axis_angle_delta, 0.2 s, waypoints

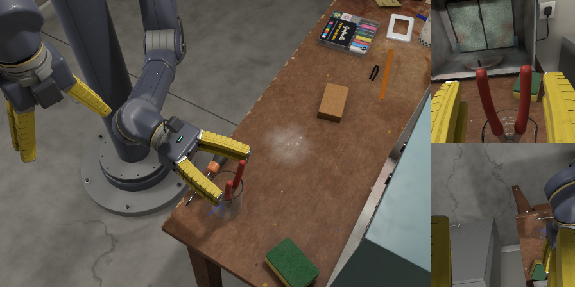R 629 0 300, 0 0 -100, -44 90 0, 110. L 703 272 143, 70 70 -13, 70 -71 -2, 89. Camera 1083 165 819, -57 11 -82, 25 97 -4

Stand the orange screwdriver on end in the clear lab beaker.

left position: -0.6 -0.6 0.4; rotation: -0.72 0.57 -0.40 0.1; gripper: 8.8
